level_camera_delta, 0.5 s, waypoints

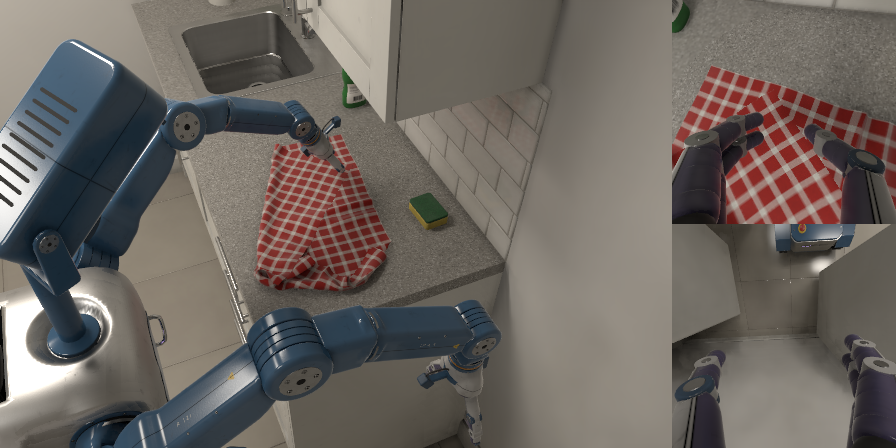R 202 1080 581, 0 100 0, -38 0 93, 126, tips 0 -75 146, 12 74 147, -12 74 147. L -23 1103 1297, 37 85 37, 55 12 -83, 44, tips 0 31 146, 12 -30 147, -12 -30 146. Camera 2095, -1 72 69, 100 2 0

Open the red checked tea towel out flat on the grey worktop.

R500500500 L518526555507497494500t500500500i500499500m500500500
